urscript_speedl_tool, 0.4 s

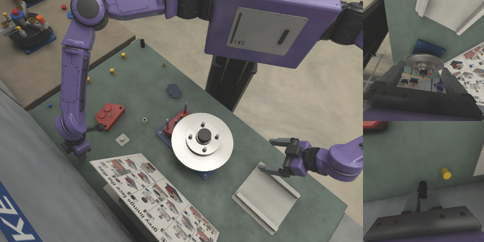R -350 839 256, -18 97 -18, 70 0 -72, 21. L 318 690 218, -55 77 32, -51 0 -86, 94. Base. Camera 888, 4 90 44, 100 -5 0

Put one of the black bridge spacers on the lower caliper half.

speedl(in_tool([0.041, -0.001, -0.144, -0.10, -0.01, -0.38]), a=5) # right
rq_move(212) # right
speedl(in_tool([0.000, 0.000, 0.000, 0.00, 0.00, 0.00]), a=5) # left
rq_move(0) # left
set_base([0.000, 0.000, 0.000])
